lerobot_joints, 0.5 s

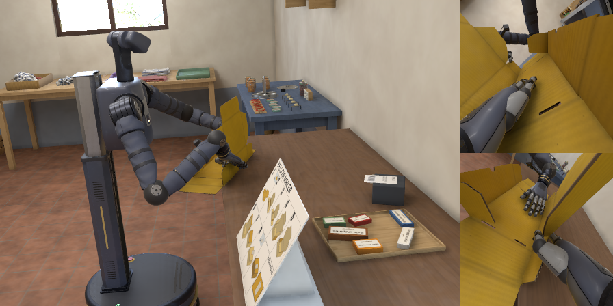R joints 17 30 -17 118 -125 90 156, 444 -161 809, -2 -4 -100, 49 87 -5, 42, tips 59 94 70, 27 149 90, 4 153 102, -18 145 97, -40 123 85. L joints 49 42 -68 79 120 -67 -91, 471 127 738, -7 -31 -95, 25 91 -31, 30, tips 56 -104 74, 27 -144 97, 4 -154 101, -18 -145 97, -40 -123 85. Torso joints 631. Base. Camera 386 -2010 1517, 4 95 -31, 100 -6 -6
{"right_j1.pos": 17.0, "right_j2.pos": 30.1, "right_j3.pos": -16.6, "right_j4.pos": 118.2, "right_j5.pos": -124.9, "right_j6.pos": 90.2, "right_j7.pos": 156.1, "right_grip.pos": 44, "right_thumb_x.pos": 59.2, "right_thumb_y.pos": 94.1, "right_thumb_z.pos": 70.0, "right_index_x.pos": 26.9, "right_index_y.pos": 149.0, "right_index_z.pos": 89.8, "right_middle_x.pos": 4.3, "right_middle_y.pos": 153.2, "right_middle_z.pos": 101.8, "right_ring_x.pos": -17.7, "right_ring_y.pos": 144.7, "right_ring_z.pos": 97.4, "right_little_x.pos": -39.8, "right_little_y.pos": 123.1, "right_little_z.pos": 84.9, "left_j1.pos": 49.0, "left_j2.pos": 42.3, "left_j3.pos": -68.4, "left_j4.pos": 79.2, "left_j5.pos": 119.9, "left_j6.pos": -66.8, "left_j7.pos": -90.6, "left_grip.pos": 32, "left_thumb_x.pos": 55.7, "left_thumb_y.pos": -103.6, "left_thumb_z.pos": 74.4, "left_index_x.pos": 26.5, "left_index_y.pos": -143.6, "left_index_z.pos": 96.8, "left_middle_x.pos": 4.3, "left_middle_y.pos": -154.3, "left_middle_z.pos": 100.7, "left_ring_x.pos": -18.0, "left_ring_y.pos": -145.0, "left_ring_z.pos": 97.1, "left_little_x.pos": -39.5, "left_little_y.pos": -123.4, "left_little_z.pos": 85.0, "t1.pos": 631.4, "forward.pos": 0.0, "left.pos": 0.0, "turn_left.pos": 0.0}

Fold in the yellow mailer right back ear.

{"right_j1.pos": 21.1, "right_j2.pos": 29.0, "right_j3.pos": -15.4, "right_j4.pos": 109.5, "right_j5.pos": -117.0, "right_j6.pos": 94.7, "right_j7.pos": 156.2, "right_grip.pos": 42, "right_thumb_x.pos": 59.2, "right_thumb_y.pos": 94.1, "right_thumb_z.pos": 70.0, "right_index_x.pos": 25.7, "right_index_y.pos": 148.2, "right_index_z.pos": 90.1, "right_middle_x.pos": 3.8, "right_middle_y.pos": 152.4, "right_middle_z.pos": 102.0, "right_ring_x.pos": -18.2, "right_ring_y.pos": 144.8, "right_ring_z.pos": 97.1, "right_little_x.pos": -40.2, "right_little_y.pos": 123.0, "right_little_z.pos": 84.6, "left_j1.pos": 48.5, "left_j2.pos": 41.8, "left_j3.pos": -68.5, "left_j4.pos": 78.4, "left_j5.pos": 119.6, "left_j6.pos": -66.7, "left_j7.pos": -91.2, "left_grip.pos": 31, "left_thumb_x.pos": 55.7, "left_thumb_y.pos": -103.6, "left_thumb_z.pos": 74.4, "left_index_x.pos": 26.6, "left_index_y.pos": -143.4, "left_index_z.pos": 95.8, "left_middle_x.pos": 4.4, "left_middle_y.pos": -152.2, "left_middle_z.pos": 103.5, "left_ring_x.pos": -17.5, "left_ring_y.pos": -144.3, "left_ring_z.pos": 98.0, "left_little_x.pos": -39.7, "left_little_y.pos": -123.5, "left_little_z.pos": 84.6, "t1.pos": 631.3, "forward.pos": 0.1, "left.pos": 0.0, "turn_left.pos": 0.0}
